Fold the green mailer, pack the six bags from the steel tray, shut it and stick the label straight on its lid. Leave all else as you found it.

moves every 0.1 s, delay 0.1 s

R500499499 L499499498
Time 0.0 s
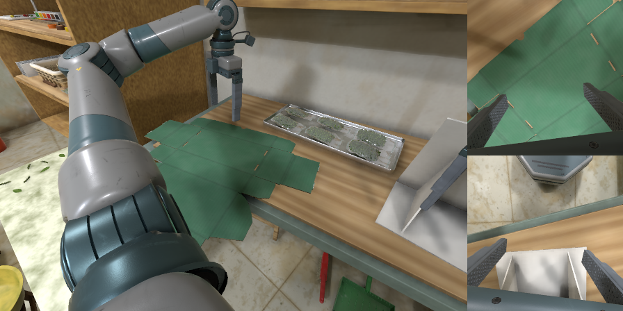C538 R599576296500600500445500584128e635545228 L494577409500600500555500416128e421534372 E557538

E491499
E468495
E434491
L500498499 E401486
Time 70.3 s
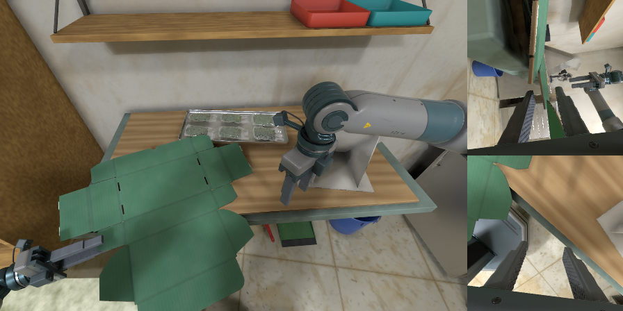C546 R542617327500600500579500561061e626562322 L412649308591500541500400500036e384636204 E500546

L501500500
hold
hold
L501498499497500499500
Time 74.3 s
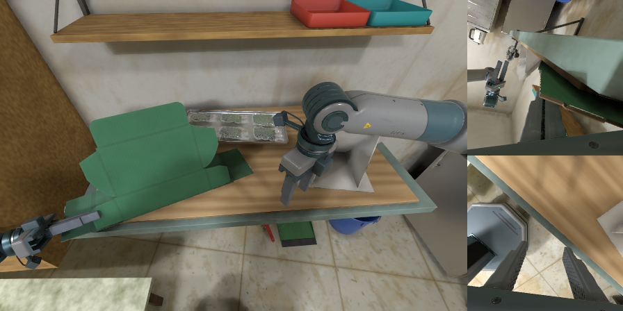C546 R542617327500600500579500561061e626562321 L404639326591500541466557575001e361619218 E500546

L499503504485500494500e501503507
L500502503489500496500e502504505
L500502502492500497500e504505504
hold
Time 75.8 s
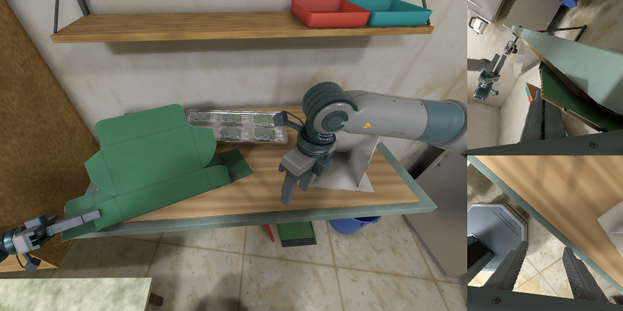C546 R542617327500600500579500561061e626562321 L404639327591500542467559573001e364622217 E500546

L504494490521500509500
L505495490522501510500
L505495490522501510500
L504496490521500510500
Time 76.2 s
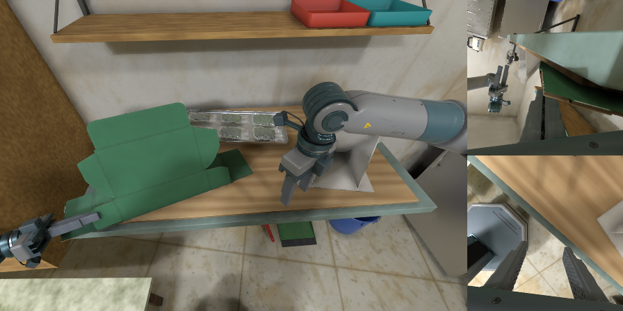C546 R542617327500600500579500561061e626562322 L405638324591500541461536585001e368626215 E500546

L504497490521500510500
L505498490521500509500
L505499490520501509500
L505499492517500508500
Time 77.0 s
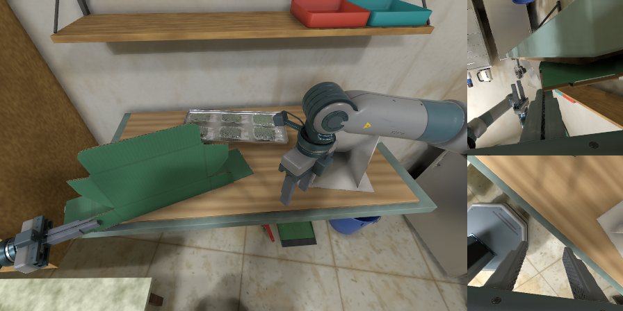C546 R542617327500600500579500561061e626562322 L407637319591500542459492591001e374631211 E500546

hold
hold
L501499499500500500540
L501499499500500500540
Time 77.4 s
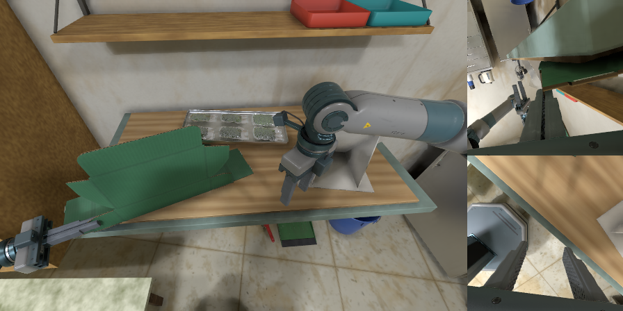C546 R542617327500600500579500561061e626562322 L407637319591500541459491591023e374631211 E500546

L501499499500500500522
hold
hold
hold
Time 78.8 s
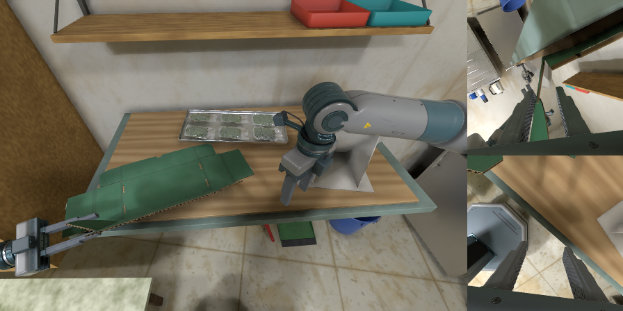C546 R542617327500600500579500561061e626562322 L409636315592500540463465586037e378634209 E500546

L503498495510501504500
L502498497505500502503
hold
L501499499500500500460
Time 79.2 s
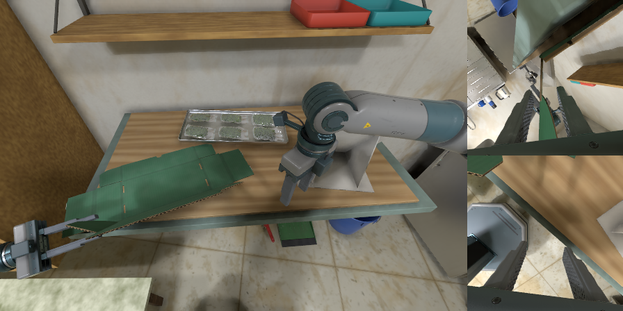C546 R542617327500600500579500561061e626562322 L410635314592500540464456582040e380635209 E500546

hold
hold
hold
hold
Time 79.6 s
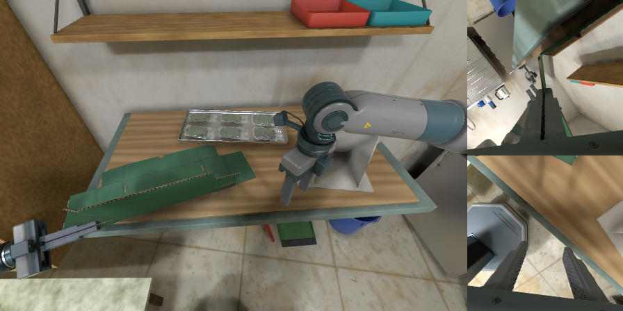C546 R542617327500600500579500561061e626562322 L409635315592500540464456582002e380635209 E500546

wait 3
L500499500496501499500
L499498502491501497500
L498497505485501495500
L497497508481500493500
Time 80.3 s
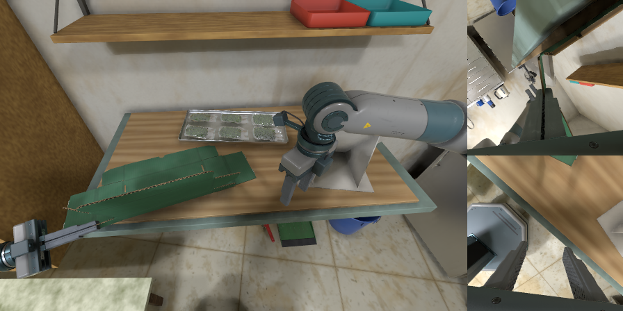C546 R542617327500600500579500561061e626562322 L409635315592499540464458583001e379634209 E500546

L496497510478500492500
L496498510477500491500
L496499511477500491500
L496500511477500491500
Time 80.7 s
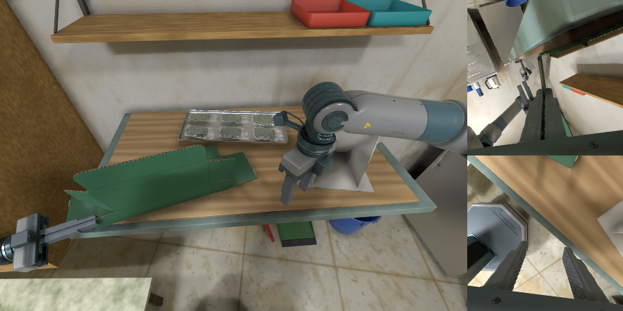C546 R542617327500600500579500561061e626562322 L408633318592500540461481590001e374631211 E500546

L496501511476501491500
L495502511476501491500
L495503510476500491500
L496504510476500491500
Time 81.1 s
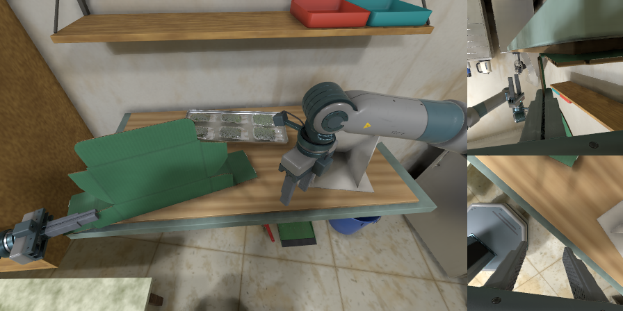C546 R542617327500600500579500561061e626562322 L406633323592499539461512591001e368626216 E500546

L496505510476500491500
L496505510476501491500
L496506510476501492500
L496507510477500492500
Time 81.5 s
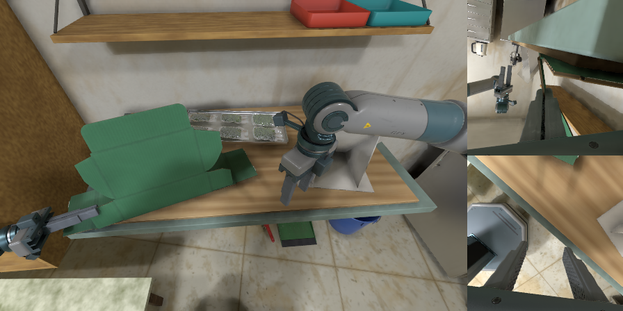C546 R542617327500600500579500561061e626562322 L404634327592499539464539585001e364623220 E500546

L496507509477500491500
L496508509477500491500
L496509508477500491500
L496510508477500491500
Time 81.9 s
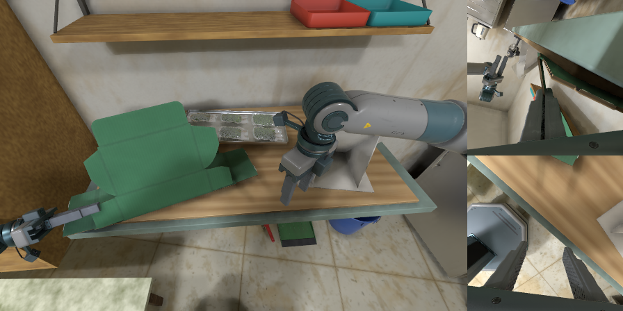C546 R542617327500600500579500561061e626562321 L403637331592500539470563571001e361620223 E500546

L497511507477500490500
L497511507477500490500
L498512506477500490500
L497514506476499491500
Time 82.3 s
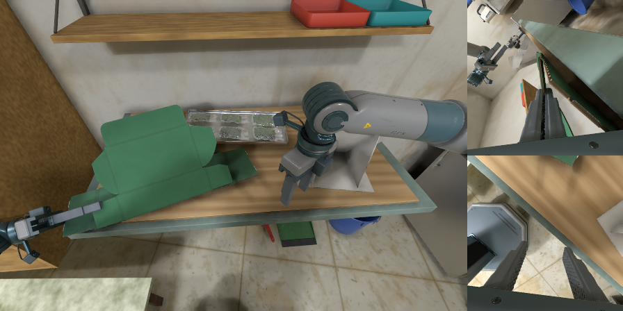C546 R542617327500600500579500561061e626562322 L402639333592499539477579557002e359618227 E500546

L497516506476499492500
L497518505478499494500
L497519505481498496500
L497519505484498498500
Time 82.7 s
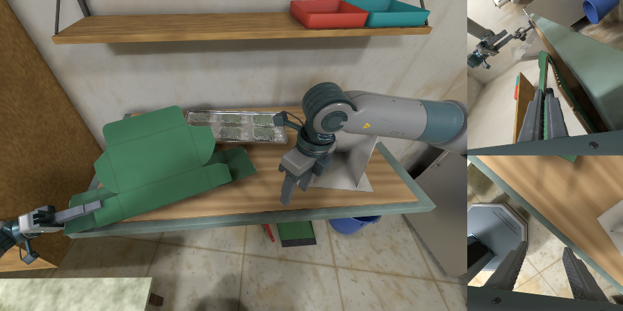C546 R542617328500600500579500561061e626563323 L401640335593496538488591539005e357618231 E500546

hold
hold
L497518504
L497518504493498503500
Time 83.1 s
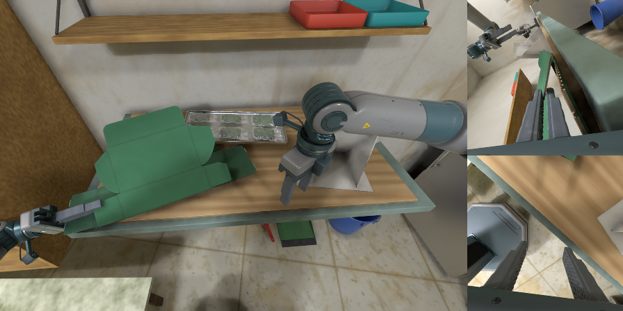C546 R542617328500600500579500561061e625563323 L401640336593495537492595532007e357617233 E500546

hold
hold
hold
hold
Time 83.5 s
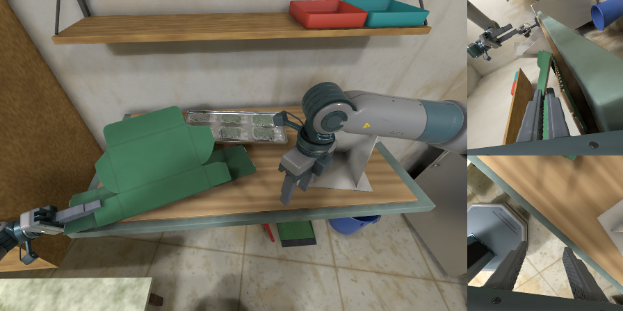C546 R542617328500600500579500561061e625563323 L400640336593495538493595531007e357617233 E500546

hold
hold
hold
hold
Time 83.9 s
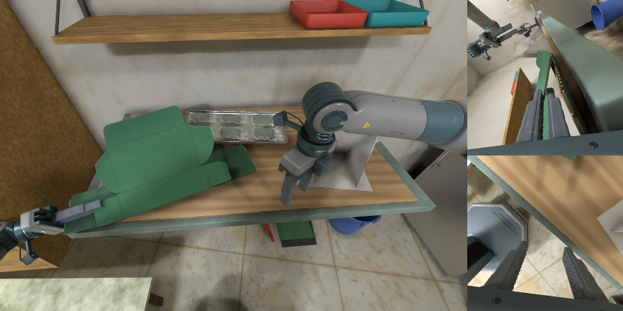C546 R542617328500600500579500561061e625563323 L400641336592495538493595531007e357617232 E500546

hold
hold
L498514502500498506500
L499511501505498509500
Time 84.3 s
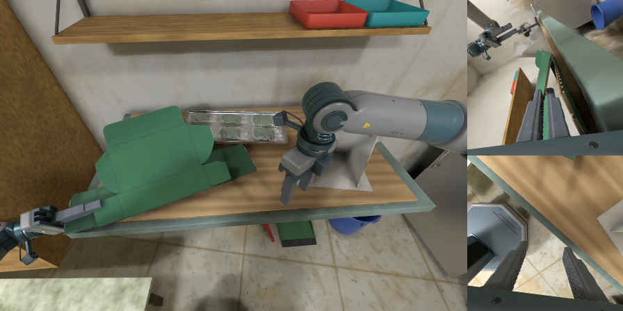C546 R542617328500600500579500561061e625563323 L400641336592495538493595531007e357617232 E500546

L500507500511498511500
L500504499514498512500
L501502497515499511500
L501500496515500509500
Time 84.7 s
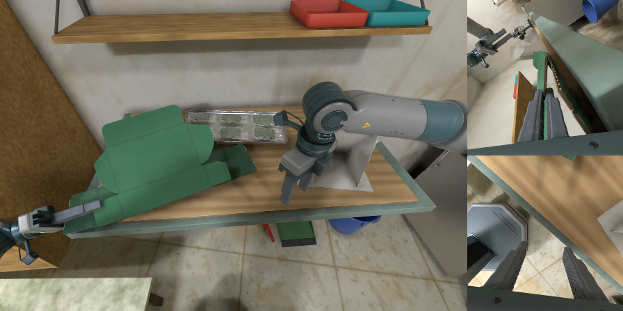C546 R542617328500600500579500561061e626562322 L401640335592498539483587545004e358618229 E500546

L502499495512500507500
L502499495509500505500
hold
hold
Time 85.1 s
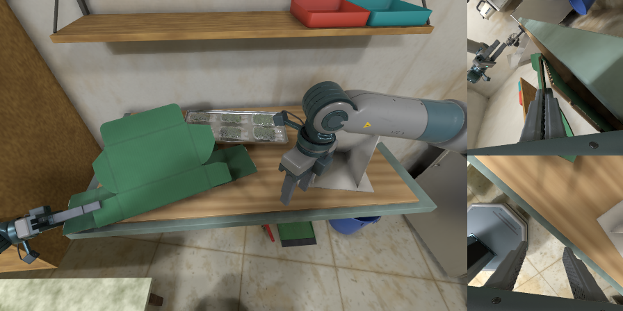C546 R542617327500600500579500561061e626562321 L401639333592500540475578557002e359618226 E500546

hold
hold
hold
hold
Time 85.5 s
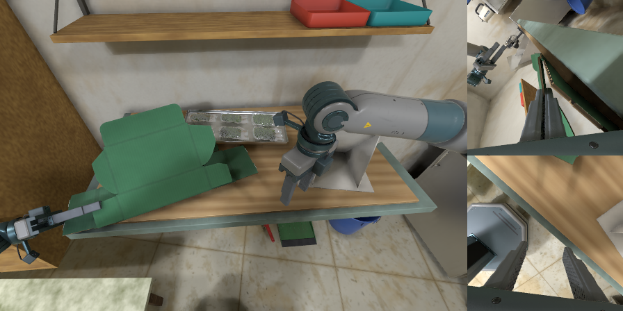C546 R542616327500600500579500561061e626562321 L402639333592500540475577558002e359618226 E500546

hold
hold
hold
hold
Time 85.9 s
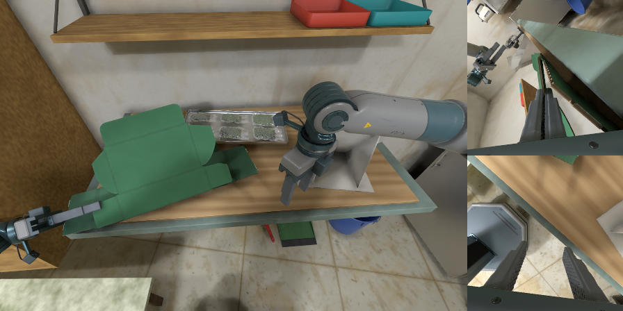C546 R542617327500600500579500561061e626562321 L402639333592500540475577558001e359618226 E500546

hold
hold
hold
hold
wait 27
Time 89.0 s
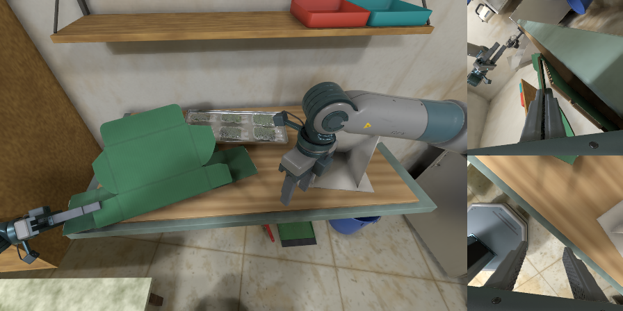C546 R542617327500600500579500561061e626562321 L402639333592500540475577558001e359618226 E500546

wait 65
L501499497502500501500
L502498495506500502500
L503496493511500504500
L504494492515500506500
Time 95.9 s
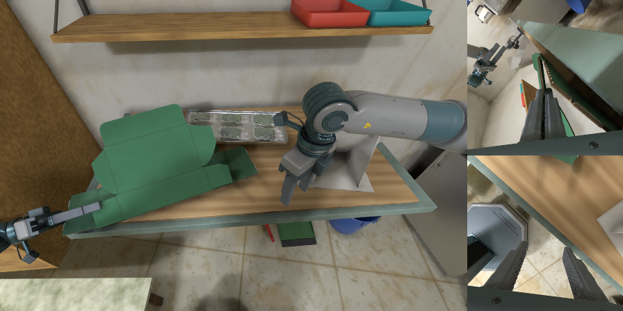C546 R542617327500600500579500561061e626562321 L402638332592500540473574561001e360619224 E500546

L504493490518500507500
L505492489520500508500
L505493488522500509500
L505493487522501509500
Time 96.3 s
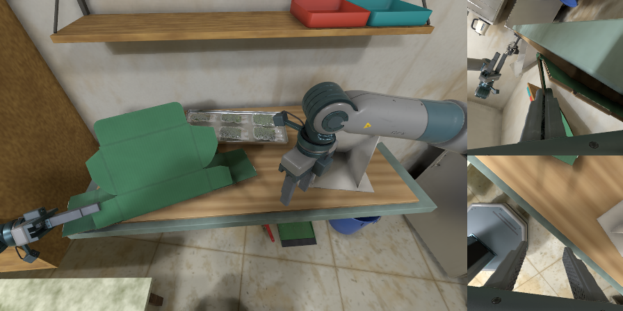C546 R542617327500600500579500561061e626562321 L403636330592500540468560573001e361620222 E500546

L505494487522500509500
L505495487522500509500
L505497487522500509500
L506498487523500510500
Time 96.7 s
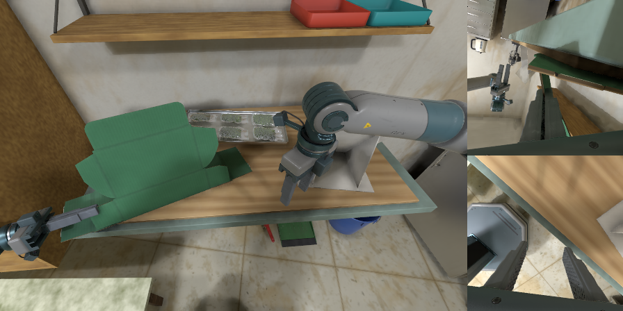C546 R542617327500600500579500561061e626562321 L404634326592500540462533587001e366624217 E500546

L506499486522500510500
L506499486522500510500
L506501487521500509500
L506502488520501509500
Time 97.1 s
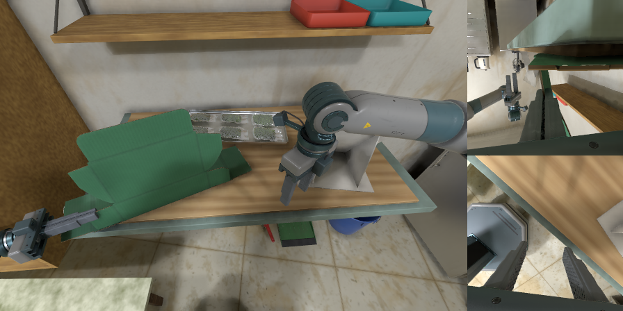C546 R542617327500600500579500561061e626562322 L406633322592500540460509591001e369627214 E500546

L505502489518501508500
L505502491516500507500
L504502493512500506500
L503502495508500504528
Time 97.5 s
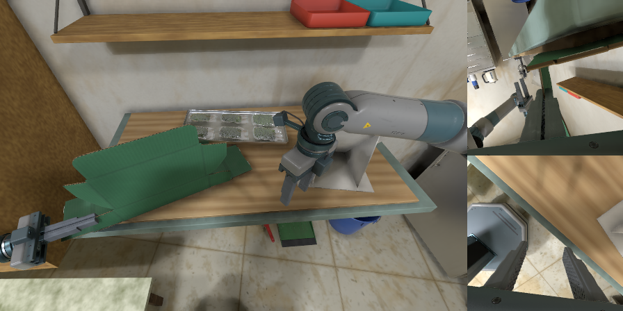C546 R542617327500600500579500561061e626562322 L408633318592499539461484591001e374631211 E500546

L502502498505500503500
hold
L501499499
L501498498500500500520
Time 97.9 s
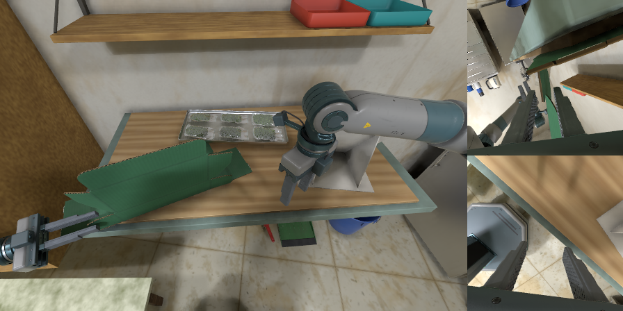C546 R542617327500600500579500561061e626562321 L408634318592500539462477590029e375631211 E500546

hold
L500499499500500500510
L496499498
L490499496
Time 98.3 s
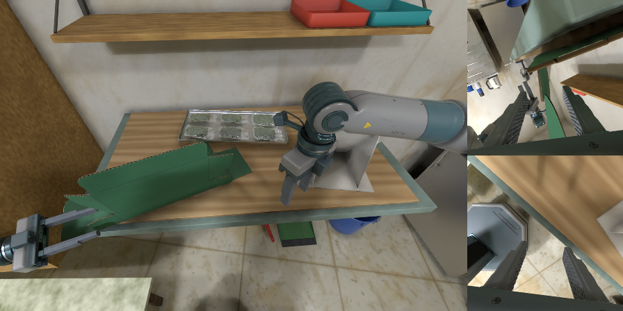C546 R542617327500600500579500561061e626562322 L408634317592500539462477590059e375631211 E500546

L482499491
L475499488
L472498486
L473498487
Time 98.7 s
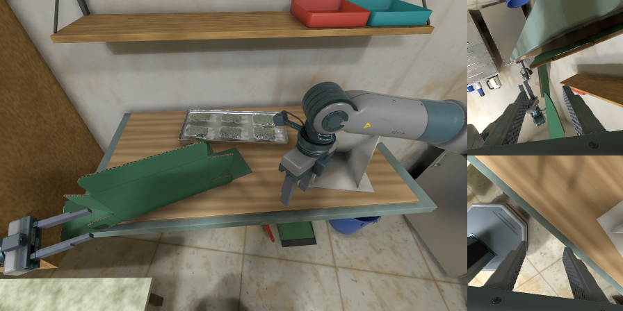C546 R542617327500600500579500561061e626562322 L402634315592500539462477589059e372629210 E500546

L481498491
hold
hold
hold
